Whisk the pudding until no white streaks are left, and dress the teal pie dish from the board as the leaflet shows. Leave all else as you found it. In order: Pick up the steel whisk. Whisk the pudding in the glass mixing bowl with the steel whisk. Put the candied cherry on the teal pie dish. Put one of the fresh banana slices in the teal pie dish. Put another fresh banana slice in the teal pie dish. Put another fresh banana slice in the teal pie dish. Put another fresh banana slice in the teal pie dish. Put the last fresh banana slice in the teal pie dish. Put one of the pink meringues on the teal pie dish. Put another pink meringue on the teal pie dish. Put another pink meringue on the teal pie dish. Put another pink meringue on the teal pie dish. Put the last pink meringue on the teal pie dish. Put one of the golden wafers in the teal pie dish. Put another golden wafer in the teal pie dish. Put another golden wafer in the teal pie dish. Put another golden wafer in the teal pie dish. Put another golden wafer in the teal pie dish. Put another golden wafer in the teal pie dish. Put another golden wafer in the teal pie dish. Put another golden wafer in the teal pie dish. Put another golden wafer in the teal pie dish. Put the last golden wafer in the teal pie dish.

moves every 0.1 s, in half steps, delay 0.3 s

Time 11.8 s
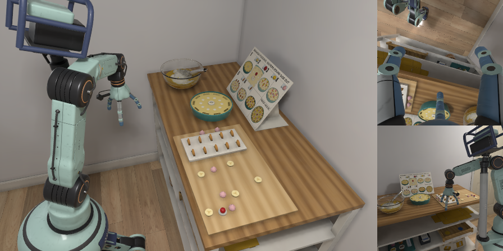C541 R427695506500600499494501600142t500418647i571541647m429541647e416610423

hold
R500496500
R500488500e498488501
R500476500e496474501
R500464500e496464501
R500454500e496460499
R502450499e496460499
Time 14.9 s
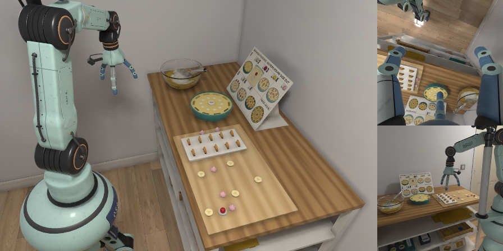C541 R427654506500600499494501600142t500420647i569540647m431540647e413567424

R513536596t500506500i490495500m510495500
R513540605t500505500i489494500m511494500
R512540607t500506500i489494500m511494500
R510540608t500507500i490494500m510494500
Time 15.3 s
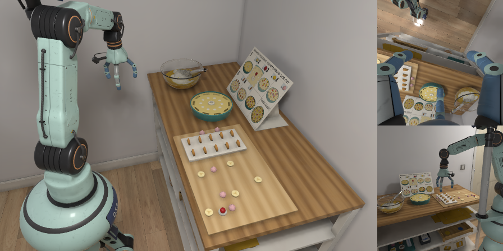C541 R428659520500600499494501600114t500434646i556532646m444532646e415571435

R512540607t500508500i490494500m510494500
R516536606504500499500t500509500i490494500m510494500
R531526587504504499500t500509500i490494500m510494500
R550516560504508499500t500509500i490494500m510494500
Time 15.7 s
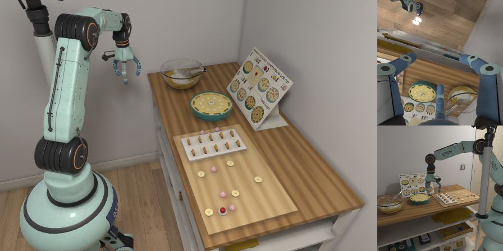C541 R430668543500600498494502600089t500442646i543525647m457525647e417583458

R575508525502512499500t500512500i491495500m509495500
R594502494502516499500t500512500i496497500m504497500
R605498474502518499500t500512500i497498500m503498500
R608498463502520499500t500501499i497498499m503498499
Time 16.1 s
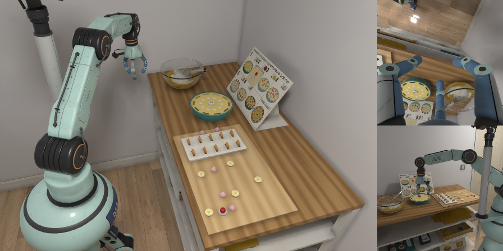C541 R439673560500600499498501600064t500453646i531518647m469518647e421599474

R607500459500520500500t500506498i489494496m511494496
R605500455500520500500t500502500i499500500m501500500
R591490457499518498500t500508499i493496498m507496498
R575478464499516498500t500499501i505503502m495503502
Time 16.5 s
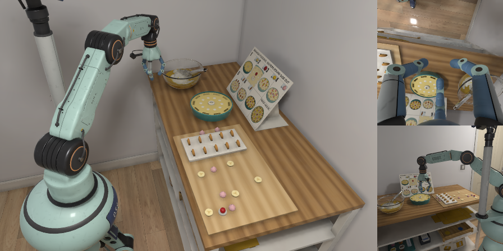C541 R462673554500600500512500599049t500464646i526515646m474515646e431602473

R549472476499510498500t500500501
R526472488500504500500t500500501
R507480496500502500500
hold
